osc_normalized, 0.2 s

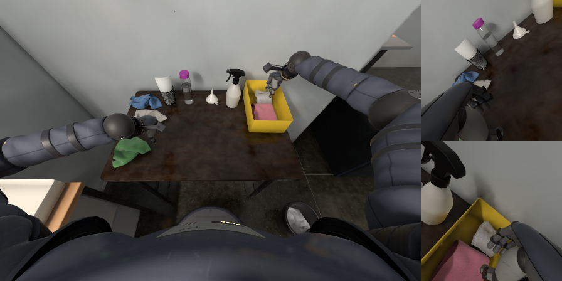R 719 -303 824, -7 -1 -100, 100 0 -7, 30, tips 15 24 124, 21 70 125, 4 69 125, -13 70 122, -28 71 110. L 464 235 802, 1 0 -100, -100 0 -1, 40, tips 15 -20 124, 21 -74 125, 4 -74 125, -13 -75 122, -28 -77 109. Base. Head 0 57. Camera 119 0 1300, 54 0 -84, 0 -100 0

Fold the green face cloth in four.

[-0.004, -0.002, 0.003, 0.000, 0.000, 0.000, 0.37, 0.000, 0.000, 0.000, 0.000, 0.000, 0.000, 0.000, 0.000, 0.000, 0.000, 0.000, 0.000, 0.000, 0.000, 0.000, 0.000, 0.000, 0.000, 0.000, 0.000, 0.000, 0.16, 0.000, 0.000, 0.000, 0.000, 0.000, 0.000, 0.000, 0.000, 0.000, 0.000, 0.000, 0.000, 0.000, 0.000, 0.000, 0.000, 0.000, 0.000, 0.000, 0.000]
